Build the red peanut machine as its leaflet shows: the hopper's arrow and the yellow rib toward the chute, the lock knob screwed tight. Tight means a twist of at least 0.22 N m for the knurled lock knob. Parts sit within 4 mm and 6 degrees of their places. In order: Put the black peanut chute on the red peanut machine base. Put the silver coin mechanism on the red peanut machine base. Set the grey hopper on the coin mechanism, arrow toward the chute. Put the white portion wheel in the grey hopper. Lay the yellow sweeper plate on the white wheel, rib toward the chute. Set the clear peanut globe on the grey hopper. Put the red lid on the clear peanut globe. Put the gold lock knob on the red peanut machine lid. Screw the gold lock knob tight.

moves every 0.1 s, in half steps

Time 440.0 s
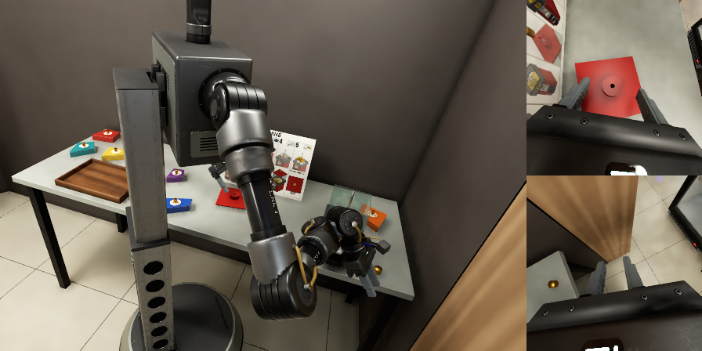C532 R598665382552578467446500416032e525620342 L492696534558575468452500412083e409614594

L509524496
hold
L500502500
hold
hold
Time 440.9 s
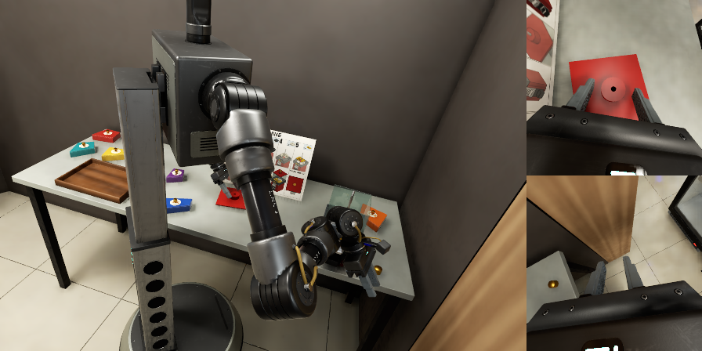C532 R598665382552578467446500416032e525620342 L495704533558575469452500412068e412620590

L505516498
hold
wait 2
L500500500500500500460
L500500500500500500460
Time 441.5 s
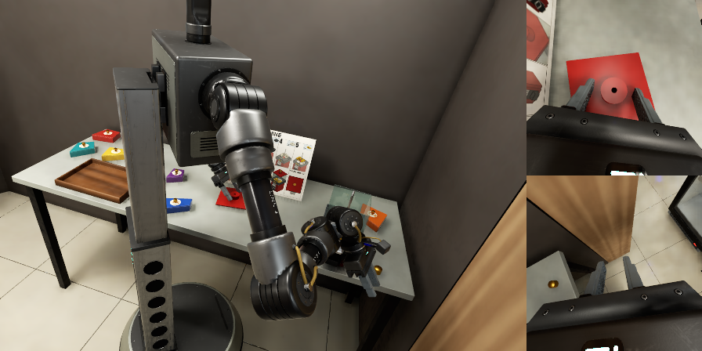C532 R598665382552578467446500416032e525620342 L496706532558576469452500412068e412622588

L500500500500500500460
L500500500500500500460
L500500500500500500460
L500500500500500500490
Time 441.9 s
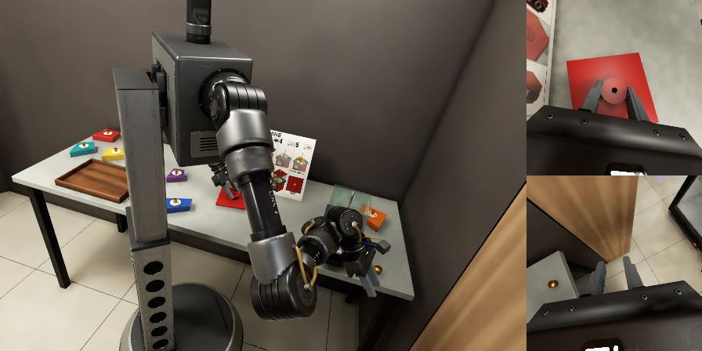C532 R598665382552578467446500416032e525620342 L496706532558576469452500412040e412622588

L500482500500500500490
L500452500500500500490
L500428500
L500426500
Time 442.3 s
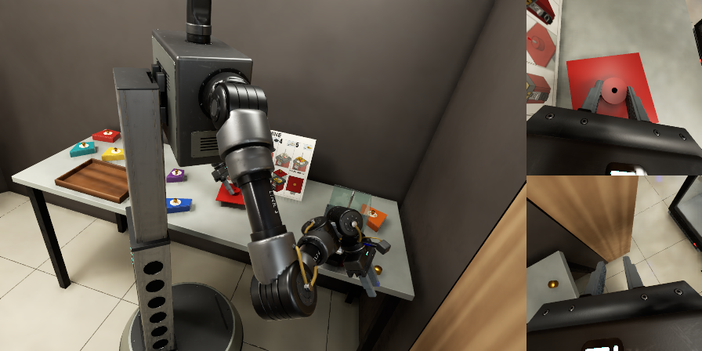C532 R598665382552578466446500416032e525620342 L496698532558576469452500412040e411618592

L500446500
L500472500
hold
hold
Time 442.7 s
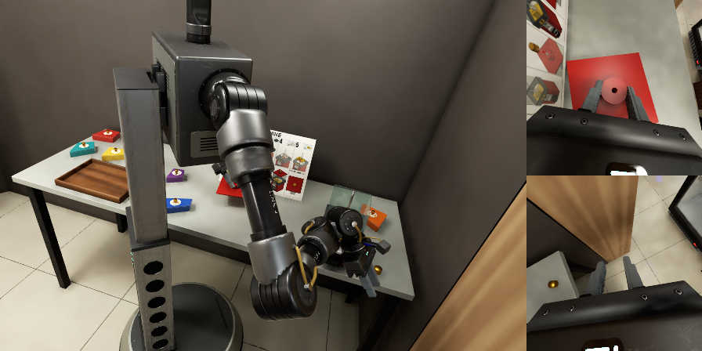C532 R598665382552578466446500416032e525620342 L496691532558576469452500412040e411614594

hold
hold
L513480491496508498500
L532456480493516496500
L553436471490522493500
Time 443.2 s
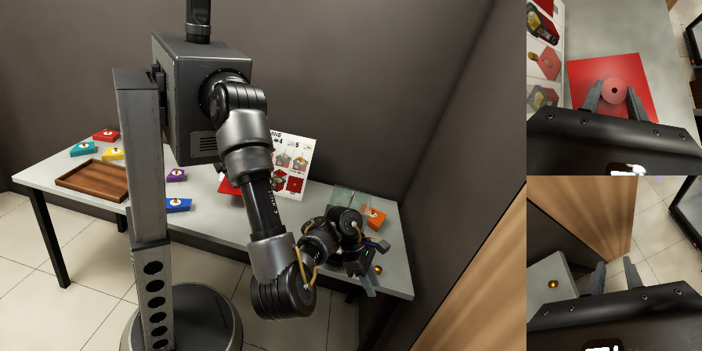C532 R597665382552578467446500416032e525620342 L498688531557575466449499414040e414614596

L564424463488528492500
L571418457488528492500
L574418459490528493500
L576422456492526494500
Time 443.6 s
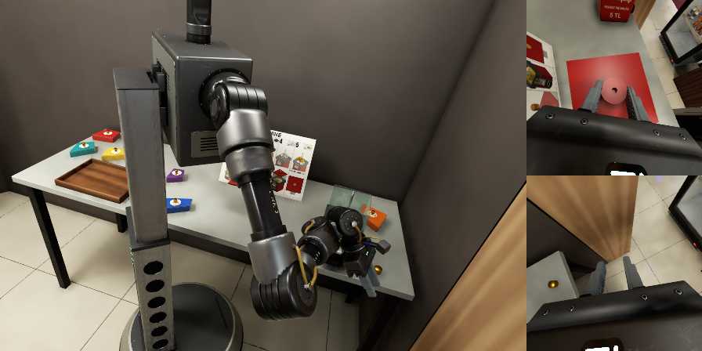C532 R598665382552578466446500416032e525620342 L512671522552568449432496426040e429614600

L578424457492522494500e609500506
L581426456494520495500e614498501
L581430456494518495500e615494493
L582432454496514496500
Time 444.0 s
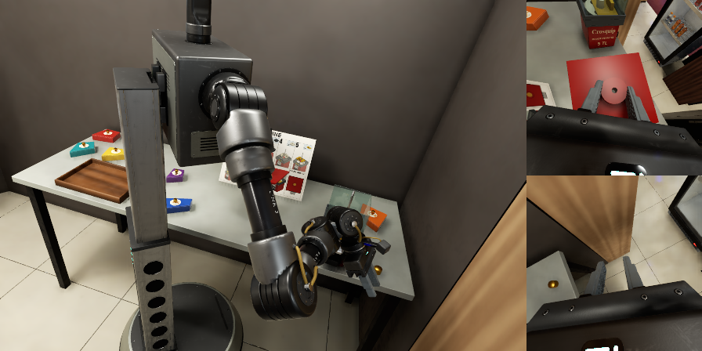C532 R598665382552578466446500416032e525620342 L529657513546564438422496437040e452614600

L582434452497512496500
L582438454499510497500
L582440452499508497500
L585442451
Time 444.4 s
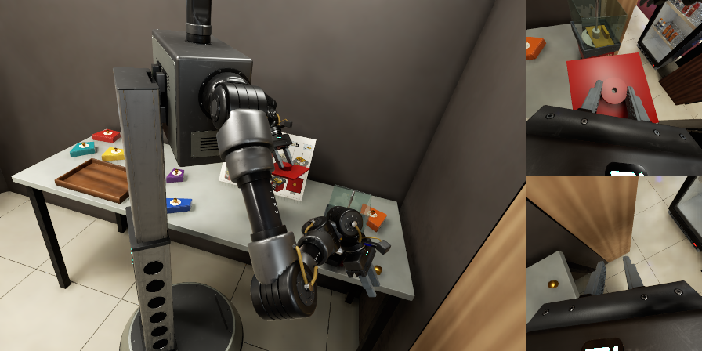C532 R598665382552578466446500416032e525620342 L544645504543562434418496443040e476611595

L586444449501502498500
L587446448503500499500
L587452448504498502500
L585458447505494503500
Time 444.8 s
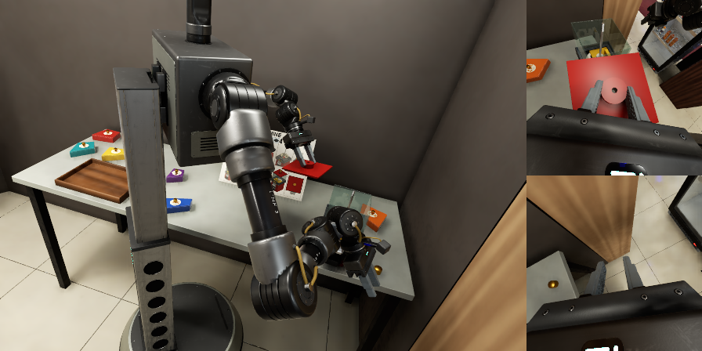C532 R598665382552578466446500416032e525620342 L562634494542563434417497444040e497604584

L589460444506492501500
L589466440508490502500
L585474438509488505500
L585484433511484505500
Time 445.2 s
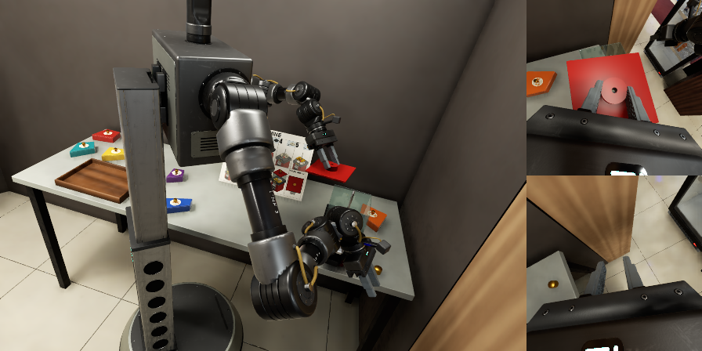C532 R598665382552578466446500416032e525620342 L582627480544568441421498439040e516595568

L582496431511482505500
L568510431511480505500
L554524438511482505500
L532530458507486504500
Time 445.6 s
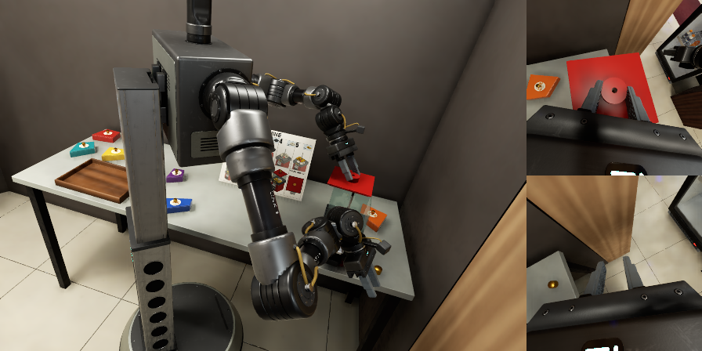C532 R598665382552578466446500416032e525620342 L595628467547573451428499430040e528588548

L515532479504492502500
L504522497
L499510502
hold
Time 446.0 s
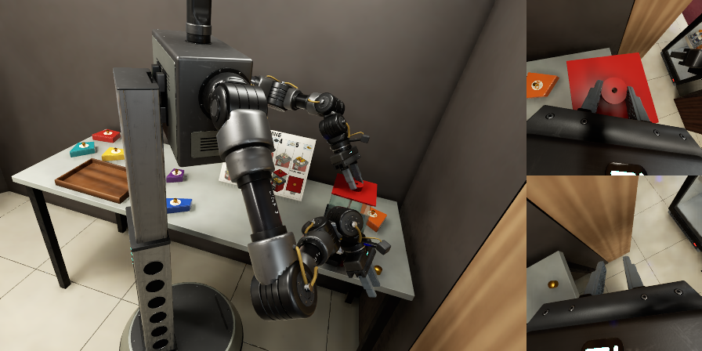C532 R598665382552578466446500416032e525620342 L599633463548575455432500427040e528589543

hold
hold
hold
L499504502
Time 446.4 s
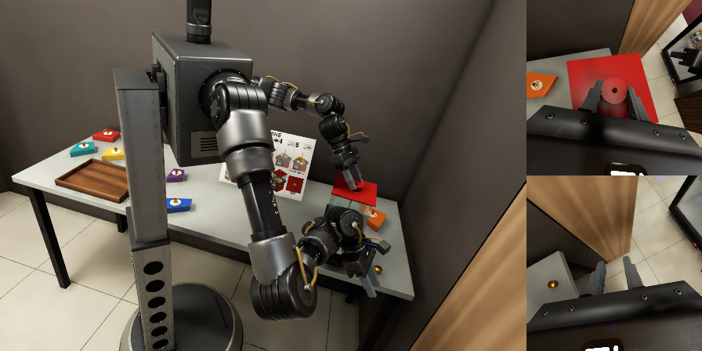C532 R598665382552578467446500416032e525620342 L599633462548575455432500427040e528589543

L499508502
L499510502502498501500
L499510502
hold
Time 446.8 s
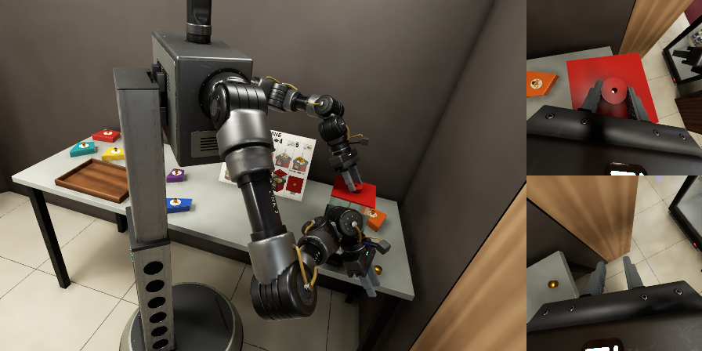C532 R598665382552578467446500416032e525620342 L599636463548576456433500426040e528590542

L499504502
hold
hold
hold
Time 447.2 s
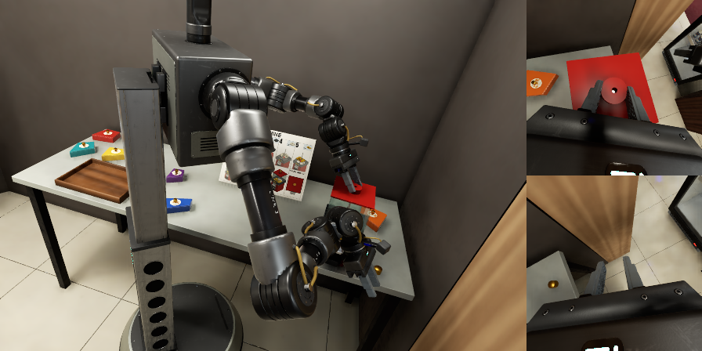C532 R598665382552578467446500416032e525620342 L599636463548576456433500426040e528590542

hold
L498506499498502499500
L498516499
L500522500
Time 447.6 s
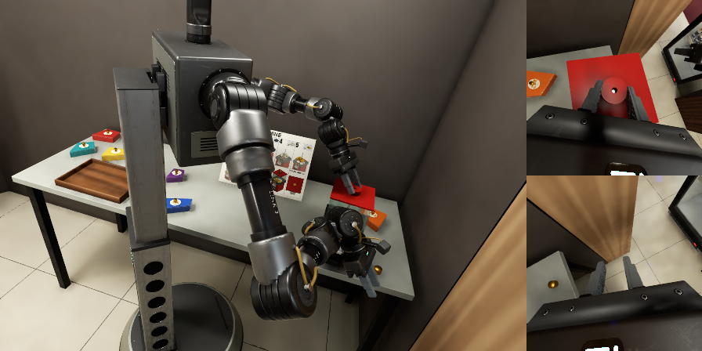C532 R598665382552578467446500416032e525620342 L599639463548575455432500427040e527591543

L500524500
L498520499
L497514501
L497518501
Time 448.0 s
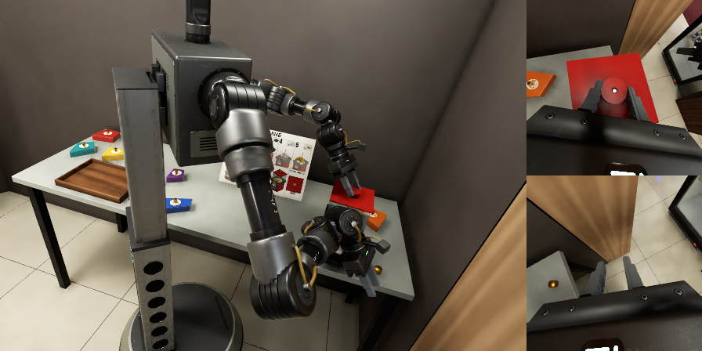C532 R597665382553578467446500416032e525620342 L599641463549574455432500427040e527593543

L497520501
L497524501
hold
L497526501
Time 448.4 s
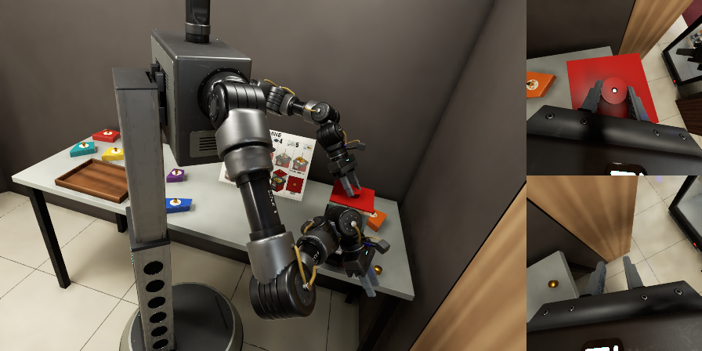C532 R597665382553578467446500416032e525620342 L599641463550574454432500427040e526593543

hold
hold
L497514501
L499504502
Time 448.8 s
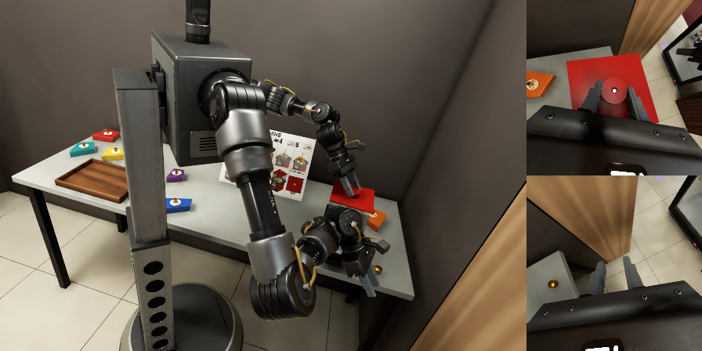C532 R597665382552578467446500416032e525620342 L599641463549574455432500427040e526593543

L499502502
L497502501502500501500
hold
L496496500
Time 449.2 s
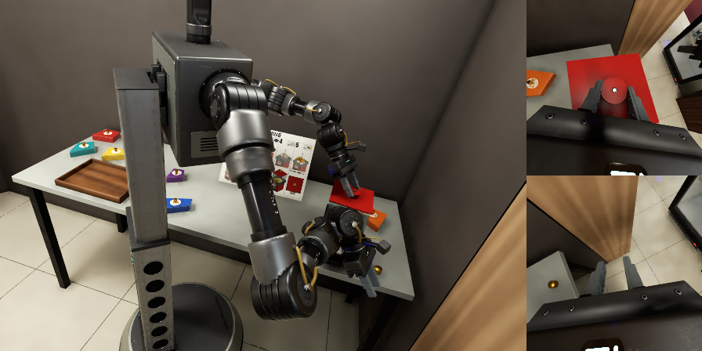C532 R598665382552578467446500416032e525620342 L599641463548575455432500427040e527593543

L496496498
L499498497
L501498498
L501498498
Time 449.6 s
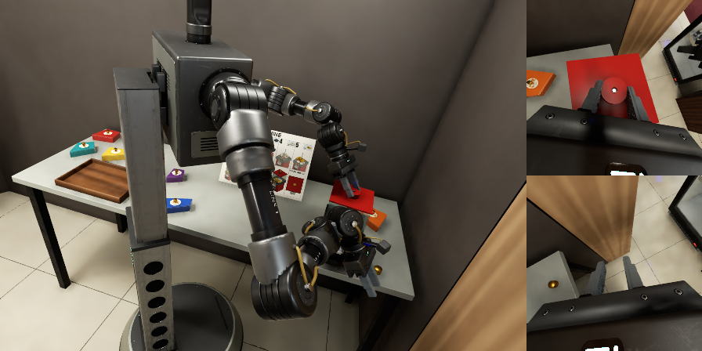C532 R598665382552578467446500416032e525620342 L599641463548575455432500427040e527593542

L500498500
hold
L499504502
L497510501
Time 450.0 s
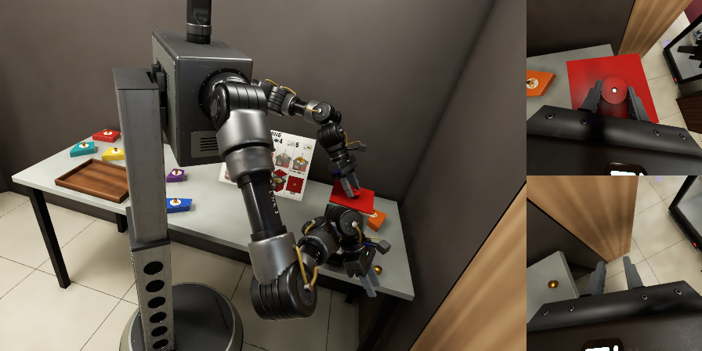C532 R598665382552578467446500416032e525620342 L599642463548575455432500427040e527593542

L497512501
L499508502
L499504502
L498504499
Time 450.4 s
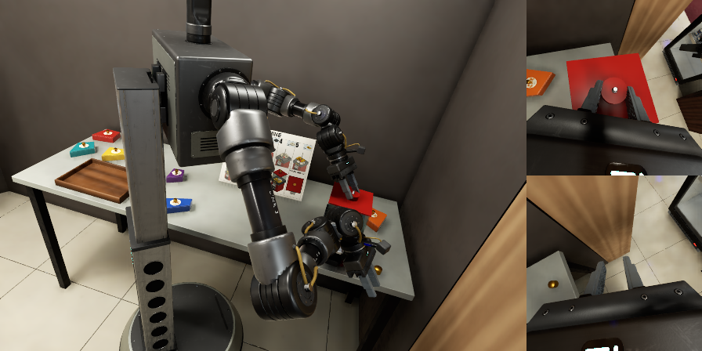C532 R598665382552578467446500416032e525620342 L599644463548575455432500427040e526594542

L498502499
hold
L499502502
hold
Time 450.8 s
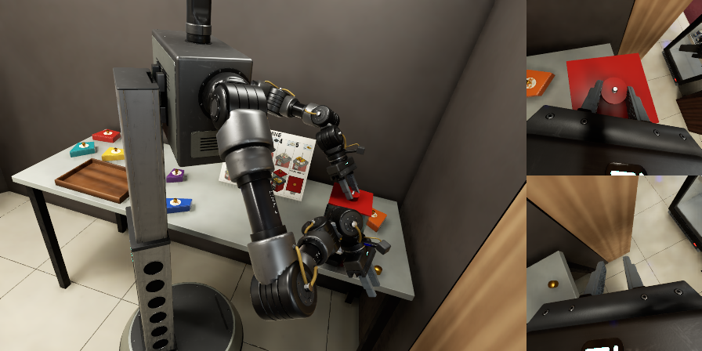C532 R598665382552578467446500416032e525620342 L599644463549575455432500427040e526595543

hold
hold
L500502500502500501517
hold
hold
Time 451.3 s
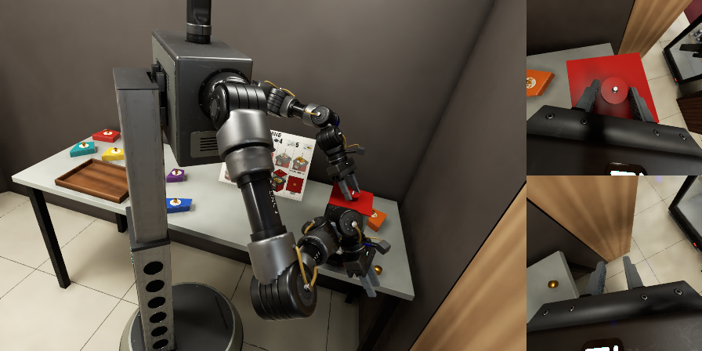C532 R598665382552578467446500416032e525620342 L599644463549575455432500427057e526595543

hold
hold
hold
L487480513
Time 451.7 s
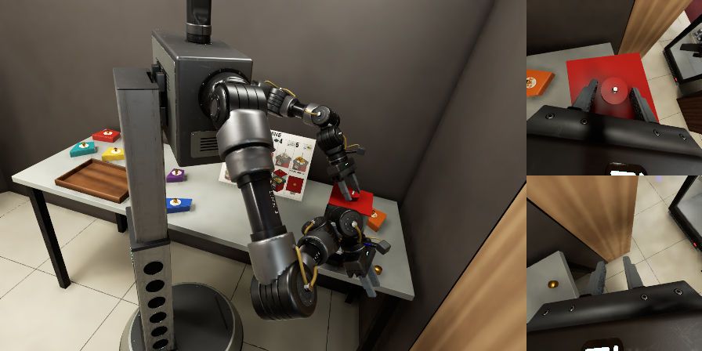C532 R598665382552578467446500416032e525620342 L599644463548575455432500427057e526594542

L471458526
L458440539496500498500
L449434548491502495500
L436430555484502492500e459514589
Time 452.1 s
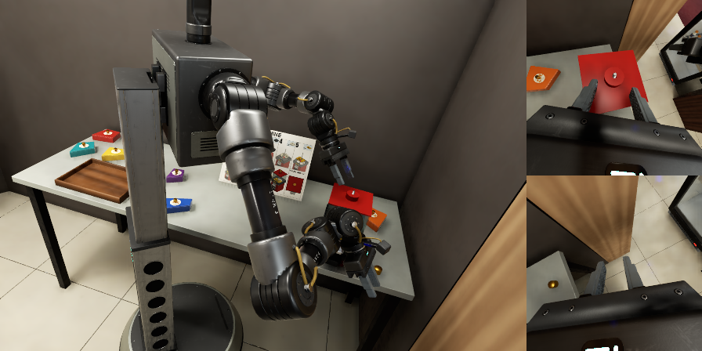C532 R598665382552578467446500416032e525620342 L591633470550573453432500427057e524593554

L428432553480500490500
L420436547483498489500
L417434541488494489500
L414434533491492491500
